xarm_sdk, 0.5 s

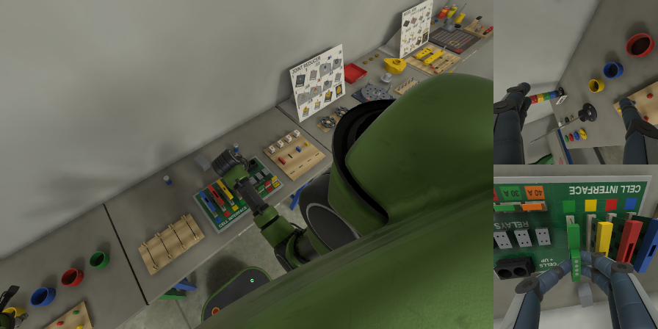R 473 -260 113, 16 13 -98, -7 99 12, 5, tips 0 -11 144, 12 12 146, -12 11 146. L 474 511 248, 63 47 -62, -50 -37 -78, 126, tips 0 75 145, 12 -74 147, -12 -74 147. Base. Head -37 57. Camera 89 -42 927, 43 -33 -84, -60 -80 0
right.set_servo_cartesian([472.8, -260.1, 113.2, 173.2, 9.7, -177.4])
right.set_gripper_position(36)
right.move_thumb(0.0, -11.2, 144.1)
right.move_index(11.5, 11.8, 145.9)
right.move_middle(-11.5, 10.7, 146.5)
left.set_servo_cartesian([473.7, 510.9, 247.9, -128.5, 0.1, -53.3])
left.set_gripper_position(850)
left.move_thumb(0.0, 75.2, 145.4)
left.move_index(11.5, -74.1, 146.5)
left.move_middle(-11.5, -74.1, 146.5)
base.move(0.0, 0.0, 0.0)
head.move(-37.1, 57.3)

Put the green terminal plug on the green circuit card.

right.set_servo_cartesian([472.3, -259.8, 113.3, 173.2, 9.7, -177.4])
right.set_gripper_position(87)
right.move_thumb(0.0, -15.7, 144.5)
right.move_index(11.5, 16.1, 146.3)
right.move_middle(-11.5, 15.1, 146.8)
left.set_servo_cartesian([473.0, 511.0, 247.9, -128.5, 0.1, -53.3])
base.move(-0.1, 0.0, 0.0)
head.move(-37.0, 57.3)
